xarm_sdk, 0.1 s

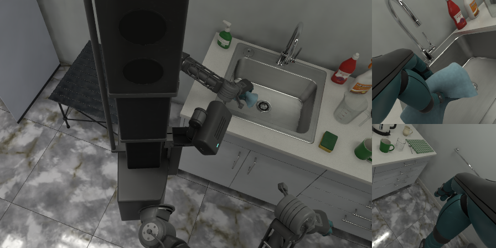R 459 -297 1407, 0 0 -100, 100 0 0, 96, tips 15 -12 123, 21 106 124, 4 106 125, -13 107 122. L 506 435 1029, 23 19 -95, -75 -59 -30, 11, tips 22 -38 122, 21 -65 126, 4 -62 125, -13 -58 121. Base. Camera -9 -525 2419, 13 50 -86, 99 -9 10
right.set_servo_cartesian([458.7, -297.1, 1407.5, -180.0, 0.0, 90.0])
right.set_gripper_position(850)
right.move_thumb(14.9, -12.0, 123.1)
right.move_index(21.1, 105.6, 124.2)
right.move_middle(3.9, 106.2, 125.3)
right.move_ring(-12.6, 106.7, 121.6)
left.set_servo_cartesian([505.5, 434.5, 1028.6, -162.4, 0.4, -51.5])
left.set_gripper_position(95)
left.move_thumb(21.6, -38.0, 122.1)
left.move_index(20.7, -65.3, 125.7)
left.move_middle(4.0, -62.1, 125.1)
left.move_ring(-13.0, -58.2, 121.5)
base.move(0.0, 0.0, 0.0)

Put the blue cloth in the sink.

right.set_servo_cartesian([459.0, -297.1, 1407.7, -180.0, 0.0, 90.0])
left.set_servo_cartesian([537.6, 459.3, 1018.2, -167.5, 0.4, -51.6])
left.set_gripper_position(0)
left.move_thumb(19.3, -63.8, 109.9)
left.move_index(20.1, -43.4, 117.6)
left.move_middle(4.6, -52.5, 121.1)
left.move_ring(-12.8, -57.7, 121.9)
base.move(0.1, 0.0, 0.0)
